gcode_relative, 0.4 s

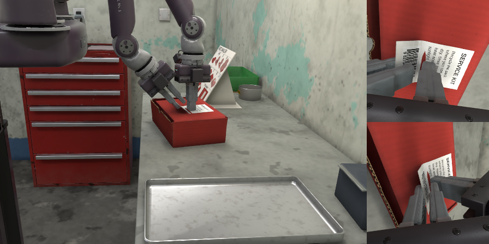R 400 -23 100, 67 5 -74, 74 5 68, 12. L 440 -25 87, -1 -4 -100, 100 8 -1, 0. Base. Camera 176 -943 358, 24 92 -32, 97 -24 3

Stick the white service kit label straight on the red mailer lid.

T1 G91 G1 X-21.2 Y-0.7 Z2.2 A0.0 B0.0 C0.0 S16.2
T2 G91 G1 X0.0 Y0.1 Z-0.1 A0.0 B0.0 C0.0 S0.4
